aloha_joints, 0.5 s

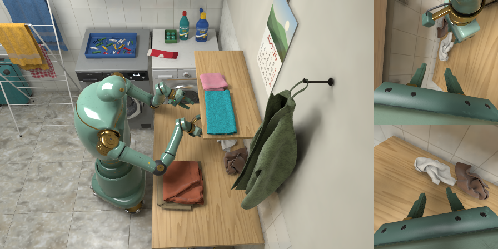R joints 72 20 -61 97 54 -94 49, 652 -59 970, 74 14 -65, 48 -79 38, 50. L joints 54 3 -27 126 56 -131 -16, 557 71 1097, 84 -25 -49, -49 4 -87, 46. Torso joints 272. Base. Camera 423 -1104 2450, 6 60 -80, 100 -6 3
[0.943, 0.045, -0.472, 2.203, 0.974, -2.290, -0.275, 0.42, 1.255, 0.354, -1.056, 1.691, 0.937, -1.647, 0.863, 0.45, 0.272, 0.000, 0.000, 0.000]

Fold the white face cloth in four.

[0.943, 0.046, -0.472, 2.203, 0.974, -2.288, -0.276, 0.42, 1.207, 0.232, -0.994, 1.415, 0.848, -1.509, 1.034, 0.46, 0.272, 0.000, 0.000, 0.000]
